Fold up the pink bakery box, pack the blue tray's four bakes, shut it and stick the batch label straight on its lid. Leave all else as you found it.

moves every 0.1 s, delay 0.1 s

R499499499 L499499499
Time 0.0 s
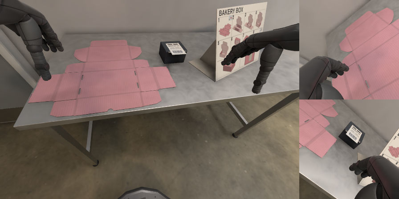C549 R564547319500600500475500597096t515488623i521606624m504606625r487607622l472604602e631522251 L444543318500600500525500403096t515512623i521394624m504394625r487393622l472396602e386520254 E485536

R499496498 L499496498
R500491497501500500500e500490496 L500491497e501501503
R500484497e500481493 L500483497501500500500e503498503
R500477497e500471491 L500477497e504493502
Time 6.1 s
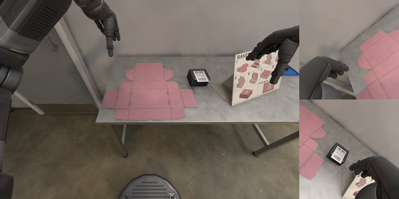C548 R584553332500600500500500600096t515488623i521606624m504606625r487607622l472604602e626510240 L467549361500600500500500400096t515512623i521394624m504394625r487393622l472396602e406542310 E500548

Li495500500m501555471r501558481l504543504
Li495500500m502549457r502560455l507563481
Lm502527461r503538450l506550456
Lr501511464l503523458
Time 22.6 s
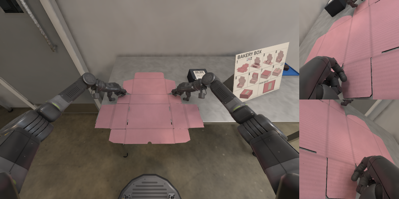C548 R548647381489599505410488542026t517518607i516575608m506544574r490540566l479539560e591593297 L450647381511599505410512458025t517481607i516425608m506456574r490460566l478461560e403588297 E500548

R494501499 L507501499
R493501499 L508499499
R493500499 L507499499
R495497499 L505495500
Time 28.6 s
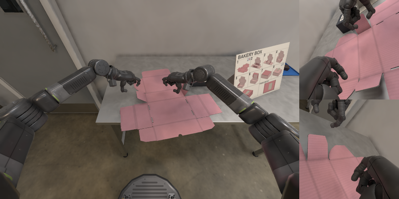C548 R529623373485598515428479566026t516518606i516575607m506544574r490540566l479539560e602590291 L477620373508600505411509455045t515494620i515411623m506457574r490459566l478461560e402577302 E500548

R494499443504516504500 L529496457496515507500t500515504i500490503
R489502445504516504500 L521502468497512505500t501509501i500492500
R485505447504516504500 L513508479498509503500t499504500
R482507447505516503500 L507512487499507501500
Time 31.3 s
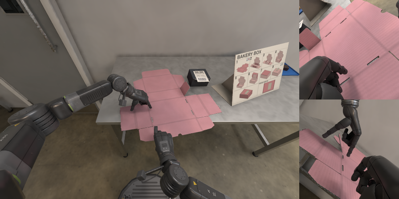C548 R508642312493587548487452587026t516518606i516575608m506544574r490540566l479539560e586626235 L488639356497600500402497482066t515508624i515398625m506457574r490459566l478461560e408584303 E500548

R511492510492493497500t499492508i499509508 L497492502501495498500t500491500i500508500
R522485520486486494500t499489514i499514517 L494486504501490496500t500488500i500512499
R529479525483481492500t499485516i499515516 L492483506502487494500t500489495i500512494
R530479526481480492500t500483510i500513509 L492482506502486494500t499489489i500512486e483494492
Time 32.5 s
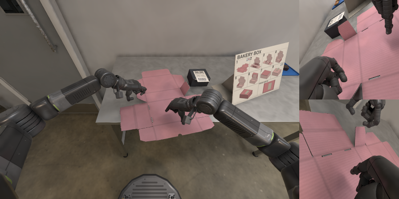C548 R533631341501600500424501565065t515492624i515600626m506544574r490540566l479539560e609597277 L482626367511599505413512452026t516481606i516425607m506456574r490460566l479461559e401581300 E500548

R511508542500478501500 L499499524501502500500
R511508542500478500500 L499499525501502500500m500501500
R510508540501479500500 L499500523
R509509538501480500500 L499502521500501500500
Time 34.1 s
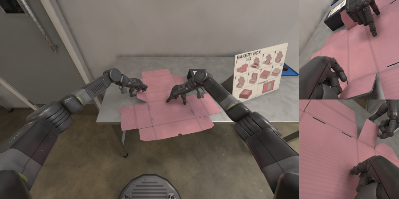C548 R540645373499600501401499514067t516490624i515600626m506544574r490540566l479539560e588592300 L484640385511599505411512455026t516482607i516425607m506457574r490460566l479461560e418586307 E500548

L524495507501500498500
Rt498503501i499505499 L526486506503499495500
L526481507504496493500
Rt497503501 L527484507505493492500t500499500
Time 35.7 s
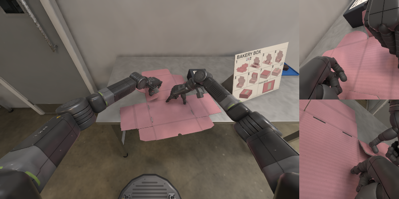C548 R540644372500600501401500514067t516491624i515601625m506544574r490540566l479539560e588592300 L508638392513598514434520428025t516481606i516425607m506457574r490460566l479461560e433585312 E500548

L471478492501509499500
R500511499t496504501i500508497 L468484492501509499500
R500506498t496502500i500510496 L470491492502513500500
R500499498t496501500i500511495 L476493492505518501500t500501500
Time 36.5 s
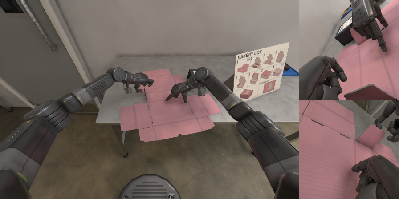C548 R541638372501600500401501515061t513496625i515601625m506544574r490540566l479539560e591590299 L492629386520595522410527467026t516482606i516425607m506457574r490460566l479461560e416585305 E500548

R519456510503504502500t502510495i500489500 L497497495505510501500
R522460516505504504500t501509490
R522471520509503507500t501511484i500492491e510489501
R519481523513502509500t501510486i501488483e508495498
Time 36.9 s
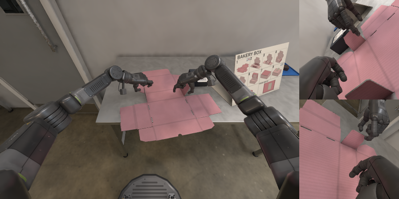C548 R549623378496600507402494519040t516511615i515588624m506544574r490540566l479539560e595584300 L492629385521595524407527476026t516482606i516425607m506457574r490460566l479461560e416586305 E500548

R516493525517501511500t501512491i501489484
R512501526519501513500t500509497i501490490 L500498499500501500500
R511507526520500513500t500504499i501491497 L499499499
R510507526521500513500t500502500i500497499
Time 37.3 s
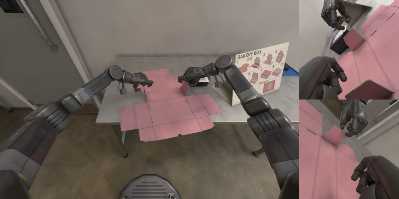C548 R553622388482594527404477518023t517522607i516575608m506544574r490540566l479539560e596586298 L492629385521595524407527477026t516482606i516425607m506457574r490460566l479461560e416586306 E500548

R510507527521500513500i500497500
R509507525520500513500
R505505516513500508500t500501500i500498500
R502501506t500506498i501491497m500500498r500500499l500500499
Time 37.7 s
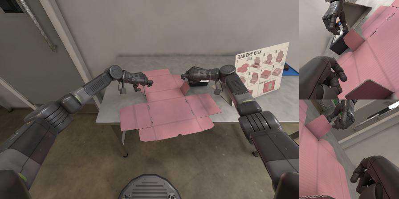C548 R557624400466579552411456508019t517523607i517571608m506544574r490540566l479539560e588590300 L492629385521595524407527477026t516482606i516425607m506457574r490460566l479461560e416586305 E500548

R500498500502500500500t500501500i500499500m500499500r500501500l501500500
hold
Rm500500501
hold
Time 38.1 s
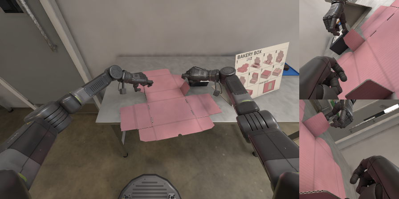C548 R557624400465578553411455507016t517525606i517569608m506543574r490541566l479539560e588590300 L492629385521595524407527477026t516482606i516425607m506457574r490460566l479461560e416586306 E500548

Rt500499500
hold
R498498498
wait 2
R500499498
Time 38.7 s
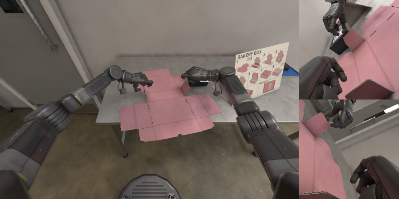C548 R557624400466578553411456507018t517524606i517570608m506543574r490541566l479539560e589590300 L492629385522595524407527477026t516482606i516425607m506457574r490460566l479461560e416586305 E500548

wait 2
R499503499t500502500 L500501499t501495500i501505500
R499508499t501503499i501497499m500500499r500500499l500500499 L500504499t501490500
R499511498t500502500i500498500m501500500r500499500l499500500 L500505499t501491500i500505500
R499511498t500501499i500498499 L500505500t500499500i500505500
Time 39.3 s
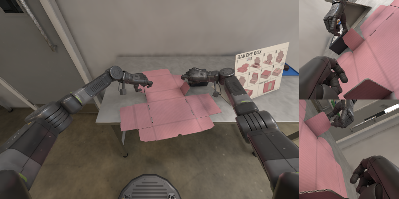C548 R557626400466578553411455507015t517526606i517568607m506544574r490541566l479539559e588590300 L492630385521595524407527477018t517476606i517429607m506457574r490460566l479461560e417586305 E500548

R499511498t501505498i501495498m500500498r500500498l500500498 L501505500i500505500
R499511499t500501500i500500501m499500500r500501500l501500500 L501505499t500501500
R500511499t500502500i500497500m500500499r500500499l501500499 L500505499t500498500
R500510499t500499501i500501501m500500502r500500501l500500501 L500505499t501500500
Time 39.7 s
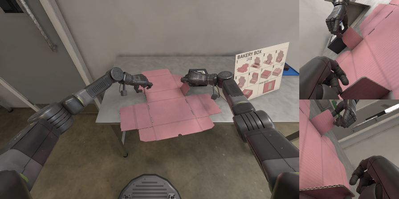C548 R557632400465578553411455507011t517528605i518566607m506543573r490540565l479539559e585591301 L492633385522595524407527477014t517475606i517434607m506457574r490460566l479461560e418587305 E500548

R499506499t500501500i500497499m500500501 Lt500498499i500503499m500500499r500500499l500500499
Rt500499501i500501501 Lt500494498i501507498m500500497r500500497l500500497
Lt500492498i501508497m500500497
Rt500502501i500498501 Lt501495499i501506498m500500497r500500497l501500497
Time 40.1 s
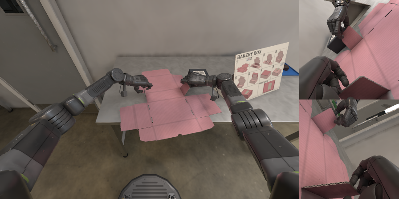C548 R557633400465577553411455507011t517528606i518566608m506543573r490540566l478539559e584590302 L492634385522595524407527477006t517469605i518440606m506457571r490460564l479461557e419588305 E500548

Rt500505500i500495500 Lt501493498i501507498m500500497r500500497l501500497
Lt501493498i501506498m500500497r500500497
Ri501495500 Lt501493498i501506498m500500497r500500497l500500498
Ri501495500 Lt501494498i501506499m500500497r500500497l500500498
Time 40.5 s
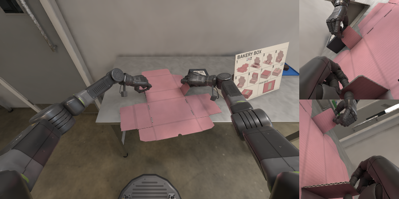C548 R557633400465577553411455507004t517533606i518561608m506543573r490540566l478539559e584590302 L492634385521595524407527477000t518462603i519446604m506457567r490460561l479461554e419588305 E500548

Rt500501500i500495500 Lt501494498i501506499m500500497l500500498
Rt500502500i500495500 Li501507498r500499498l500499498
Rt500503500i500495500 Lt500492497i501508497m500499498r500499498
Rt501503500i501494499
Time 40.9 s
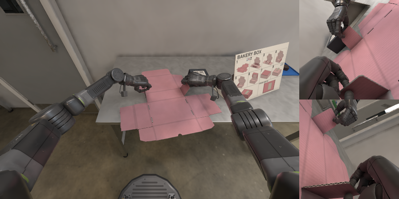C548 R557633400465577553411455507000t517535606i519555609m506543573r490540566l478539559e584590302 L492633385522595524407527477000t518462604i519447606m506457564r491460558l479460552e419588306 E500548

Rt501503500 Lt501491496r499499499l500499499
Rt500500499i500499499 Li502509496m500499499
Rt501504497i501496497m500500499r500500498l501500499 L499501500t501490495r499499499l500499499
Rt501508495i502493495m500500497r500500497l501500497
Rt502510495i502491494
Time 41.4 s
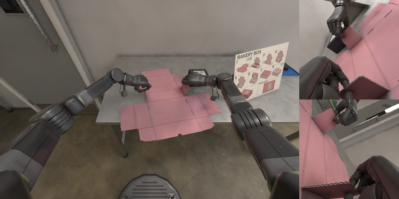C548 R557633400465577553411455507000t517536606i519552607m506544572r490540565l479539559e584590303 L492633386522595524407527477000t518462605i519448606m506455563r490459557l478459551e419588306 E500548

Rt501511495i501490495m500500497r500500497l501500497 Lr500498499
Rm500500497r500500497l501500498
Rt503511495m500500497l500500498
Ri502490494m500500497r500500497l500500498
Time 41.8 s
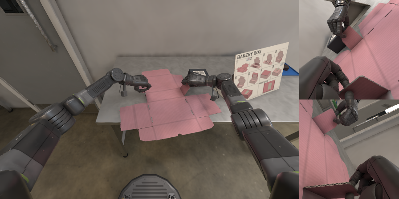C548 R557634400465578553411455507000t516536606i519551608m506544568r490540561l479539555e584590302 L492633386521595524407527477000t518462605i519448607m506455563r490457556l478459551e419588306 E500548

Rm500500497l500500498
hold
R495500497500501499500m500501497r500501498l500501498 L495501499500501500500
R488500492500503499500 L487501498500503500500
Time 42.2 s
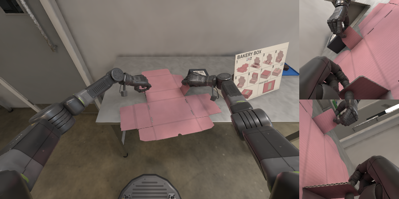C548 R557634400466578553411456507000t516537606i520551608m506544564r491540558l479539553e585591302 L492633385522595524406527477000t518462605i519448607m506455563r490457556l478459551e418588306 E500548

R482501487500505500500 L480501498500504500500
R479501484499505500500i502490493r499501499l500501499 L478500497500505500500
R478502484499505500500e511519477 L478500497500505500500
R478502485500505500500 L478499497500505500500
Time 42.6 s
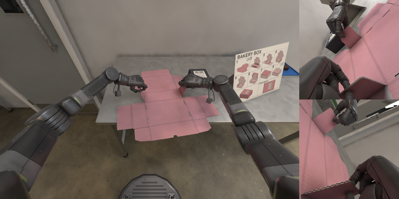C548 R550633395470578555411457513000t515537606i519552608m506545563r490541557l478541551e589600293 L484634385523595522405527483000t518462605i519448607m506455563r490457556l478459551e415588304 E500548

R478502485500505501500t505511495r500502499l500501500 L478500498500505500500e493496499
R478502484500505501500 L479499498500505500500
R478502484500505501500 L478499498500505500500
R478502485500505500500 L478499498500505500500
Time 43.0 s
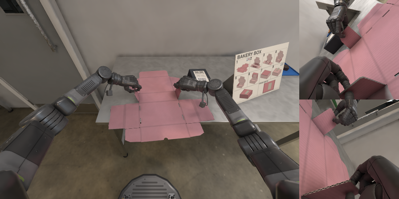C548 R543633391473578557412456518000t515537606i519552609m506545563r490543556l478542551e592604287 L477634384524595521404527489000t518462605i519448607m506455563r490457556l478459551e413587304 E500548

R478502485500505500500 L478500498500505500500
R478502484500505500500 L479499498500505500500
R483501487500504501500 L483500498
R490501492 L491499498t501491495i502509494
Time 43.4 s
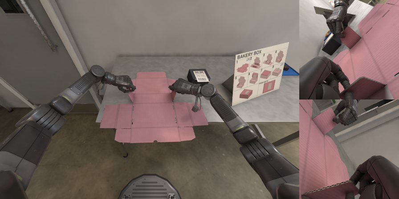C548 R535633386477578559413456524000t515537606i519552609m506545563r490543556l478542551e594607282 L469634383526595520404527495000t518462605i519448607m506455563r490457556l478459551e411586303 E500548

hold
R498501498
Rt506510495 L500500499500501501500
hold
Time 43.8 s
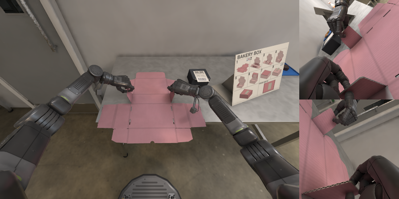C548 R534633385477577559414456524000t515537606i519552609m506545563r490543556l478542551e594607281 L468634383526595519404527496000t518462605i519448607m506455563r490457556l478459551e411586303 E500548

L500500499500500500500
R500499499500500500500
hold
hold
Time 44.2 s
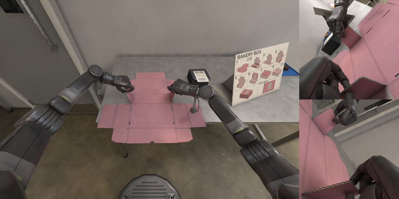C548 R534633385477578559414456524000t515537606i519552608m506545563r490543556l478542551e594607281 L468634383526595519404527496000t518462605i519448607m506455563r490457556l478459551e411586303 E500548

hold
R498500499t506509496i502491494 Lt501492496i502508495
R498501498t503504498i501496497 L501500500t500497499i501503498
R499501498500501500500t500499500i500501500 Lt500501500i500499500
L502499499
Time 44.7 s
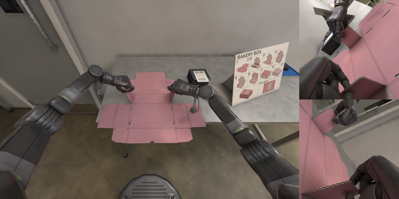C548 R534633385477577559414456524000t515537606i519552608m506545563r490543556l478542551e594608281 L468634383526595519404527496000t518462606i519448606m506455563r490457556l478459551e411586303 E500548

R500501499499500500500t500497500i500502500 L502499499t500502500i499498500
R500499500498500500500t500497500i499503500 L502498499t500503500i499497500
R499498501493499499500t500495500i499505500m500500501 L501494499t500505501i499495500m500500501
R499497501488497498500t501491501i499512500m500499505r500500503l500500503 L501489499t500510502i499488501m500500502r500501502l500501501
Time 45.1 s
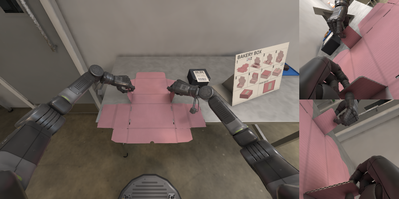C548 R534634384477578558414456525000t515534606i519554608m506545563r490543556l478542551e594607281 L468634383526595519404527496000t518464605i519446606m506455563r490457556l478459551e411586303 E500548

R498496502483496497500t501487501i498516499r500499504l501498505 L501486500t499514501i498484501m500502507r500502506l500502505
R498497503481496497500t499486501i498517499m500500506r500498507l500499503 L501485500t498516503i498481501m500502508r500502504l500501504
R497498503480496497500t500491500m500500503r500499504l501498505 L501485499t496516509i497482508m500501507r500502507l501501506
R497498503480496497500t500497500m500500506r500500503 L501484499t498515514i498482516m500499505r500501505
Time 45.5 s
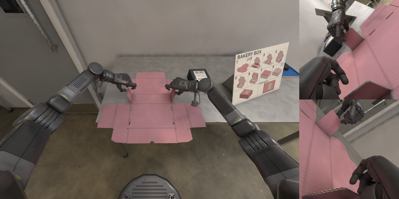C548 R533634385478590537411466530024t515519607i517572608m506544569r490541562l478540555e591600291 L469629383526595519404527496025t517481608i517426608m506457570r490459560l478460555e410584303 E500548

R496498503481496497500r500500502 L502485498t500519514i499486515l501501504
R497499503482496497500t501501500r500500502l500500502 L504485496499499501500t500520509i500483509r500500502l500500502
R498499501487496497500 L508488490497498503500t502514503i501490503m500500501
R499500500492497498500r500499501 L514490484495497506500t500506501i501492500r500500501
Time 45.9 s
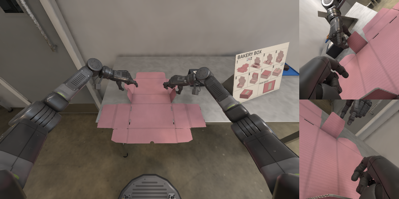C548 R532634385480597514408476532026t516518607i516575607m506544574r490541564l479539559e585593299 L470624383525595519404527495056t515501624i515406625m506456574r490460565l479461559e409583303 E500548

R500501498497497499500r500499501 L519492478494497508500t499502500
R500501498499497499500 L522493475493497508500i500497499
R500501498500497499500 L523494474493496508500e498489504
R500502499500497499500r500500501 L522495474493496509500
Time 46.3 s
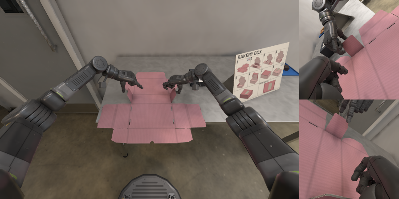C548 R532635385481598506407480530026t516518607i516575607m506544574r490541565l478539560e582590303 L476621375516598512402517490066t515508624i516399625m506456574r490460566l478461559e406581303 E500548

R500502499500497499500 L521495475493497508500
L520498476493497507500
R499500498500498500500 L518502479495497506500
L514507482496498504500
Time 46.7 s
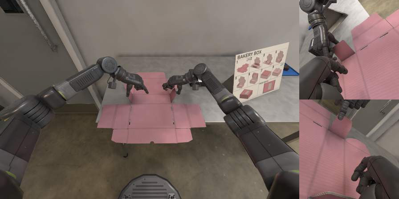C548 R532636385482598505405481526026t516518607i516575607m506544574r490541566l478539560e580589304 L484620366504600504401505484066t515508624i515398625m506456574r490460566l478461559e407577305 E500548

L511512485498499502500
R500499499 L508516487499500501500
L507518488
L505518490
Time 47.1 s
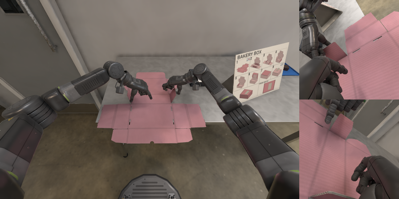C548 R532637385482598505405481525026t516518607i516575607m506544574r490541566l478539560e580589304 L489626359500600500402500482066t515508624i515398625m506456574r490460566l478461559e408579305 E500548

L504518492500500500500
L503518494500500501500
L503517496
L502517497500500502500
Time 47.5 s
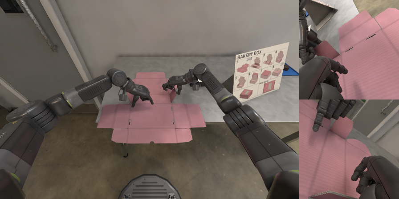C548 R532637385482598505405481525026t516518607i516575607m506544574r490541566l478539560e580589305 L490633357499600500402499482066t515508624i515398625m506456574r490460566l478461559e409583303 E500548

L500516498500500502500
L500514499500500502500
L500509499
hold
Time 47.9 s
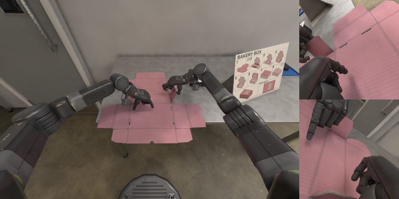C548 R532637385482598505405481525026t516518607i516575607m506544574r490541566l478539560e580589304 L491639356497600500402497482066t515508624i515398625m506456574r490460566l478461559e410585303 E500548

L499500499500500500500
hold
hold
L500498500
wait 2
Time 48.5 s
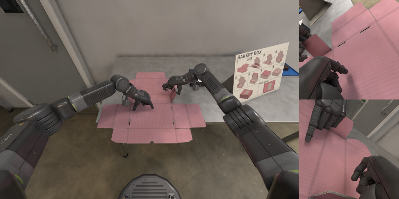C548 R532637385482598505405481525026t516518607i516575607m506544574r490541566l478539560e580589304 L490640356497600499402497482066t515508624i515398625m506456574r490460566l478461559e410585303 E500548

R501498499
hold
hold
hold
R498499499 L500506499
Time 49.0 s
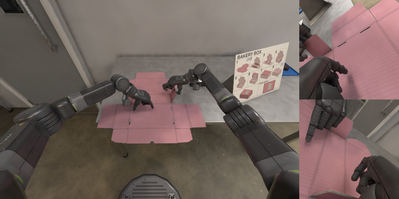C548 R532636385482598505405481525026t516518607i516575607m506544574r490541566l478539560e580589304 L490640356497600499402497482066t515508624i515398625m506456574r490460566l478461559e410585303 E500548

L500514499e503503500
R497500499 L499519498
R496499499 L499516499
R486495499501503503500 L499512499
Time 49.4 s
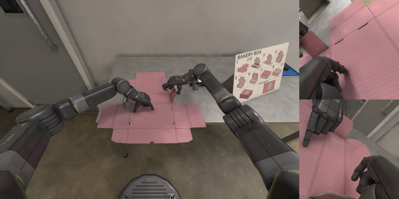C548 R531637385482598505405481525026t516518607i516575607m506544574r490541566l478539560e579589305 L491644357498600500402498482066t515508624i516399625m506456574r490460566l478461559e411586303 E500548

R477493500502508505500
R471497503502516505500 Li499500500
R470503505501521502500 Lt501500500
R472511505499523499500t500502498
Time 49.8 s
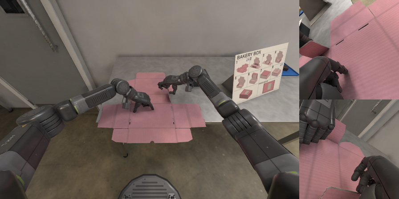C548 R523635386478597510411476538028t516517607i516575607m506544575r490541566l478539560e580593303 L491644357500600500402500482066t515509624i516399625m506456574r490460566l478461559e411587303 E500548

R477516505498522497500
R485519503498517496500t500501499 Li498499499
R490518503498511496500t501501500e493502501 Li498499499
R494519502497507496500
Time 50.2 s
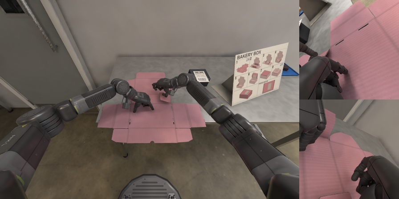C548 R515641388485598512422481560026t516519606i516575607m506544574r490541566l478539560e578597301 L491644357500600500402500482067t515509624i516398625m506456574r490460566l478461559e411587303 E500548

R496515502497505497500t501500500
R501497499500498500500
R508478498503491503500 Lt501499501
R517466499504490504500
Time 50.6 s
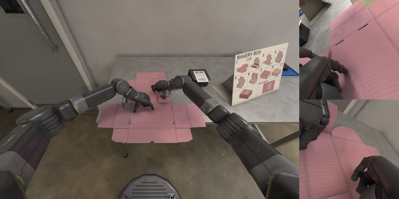C548 R514642388487599511422483560025t517519606i516575607m506544574r490541566l478539560e577597302 L491644357500600500402500483067t515509624i515398625m506456574r490460566l478461559e412587303 E500548

R524465500502494503500 Li498500500
R532472500t499499501 Li498502500
R535478500 Lt501499501i499503501
R532479497499501499500 Li499504501
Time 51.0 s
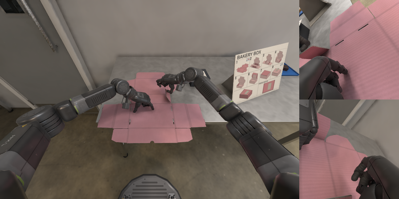C548 R525631387484598512420480556026t516518607i516575607m506544574r490541566l478539560e585593301 L491644357500600500402500483067t515509624i515399625m506456574r490460566l478461559e411587303 E500548

R525476490499503499500 Li499505501
R519480473500508500500 Lt501498501i499506501
R515486455501513502500 Lt501497501
R509495441503516503500 Li499507501
